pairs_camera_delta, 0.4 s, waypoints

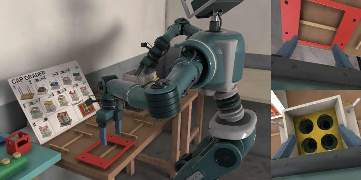R 29 -86 1469, -49 69 54, 50 -29 82, 104. L -92 176 1038, 0 95 32, 50 -28 82, 84. Base. Camera 584, 0 -95 -32

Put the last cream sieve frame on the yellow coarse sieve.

R: position x=+0 y=+6 z=+2 grip=+3 | L: position x=+0 y=+0 z=+0
